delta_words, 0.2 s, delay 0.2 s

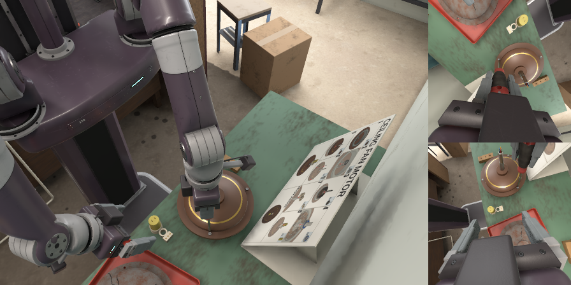R -174 660 272, 39 82 42, 73 0 -68, 94. L -20 658 320, 0 100 0, -13 0 99, 33. Base. Camera 865, 0 80 60, 100 0 0

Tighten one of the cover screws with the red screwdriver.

R right 0 L right 2 up 1 near 5 ccw 37 close 10 B500500500
